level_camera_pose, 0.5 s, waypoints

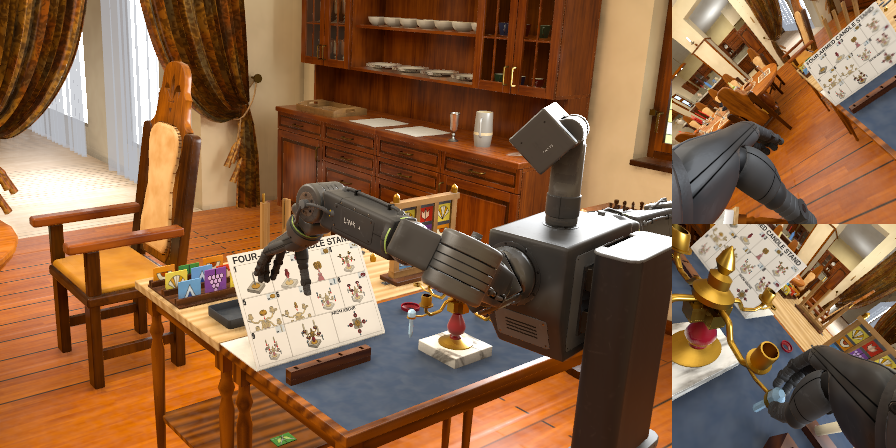R 477 757 2008, -4 100 0, -80 -4 60, 15, tips 12 24 104, 21 51 106, 5 52 106, -9 36 47, -18 35 43. L -73 513 1347, 0 100 0, 71 0 -70, 81, tips 13 10 103, 18 -89 104, 3 -90 105, -11 -90 102, -24 -88 86. Base. Camera 918, 1 28 96, 100 -3 0
R619689752496600500420496560015t500500500i500500500m500500500r500500500l500500500 L482628587500600500571500430081t500500500i500500500m500500500r500500500l500500500 B500500500

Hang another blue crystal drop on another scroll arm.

R619686752496600500420496560034t500491500i500512500m500511500r500499502l500499503 B500501500
